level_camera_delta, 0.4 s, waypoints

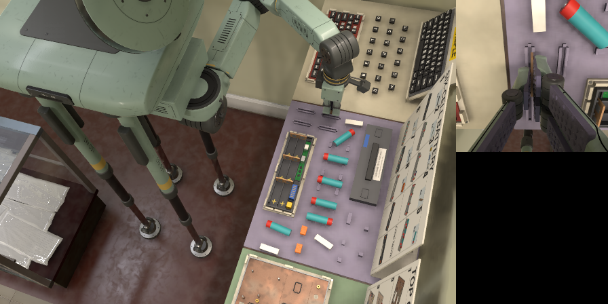R 147 1121 726, 0 100 1, -32 1 -95, 2. Camera 1991, -11 87 47, 99 12 0

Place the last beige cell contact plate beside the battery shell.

R460480430500500500498
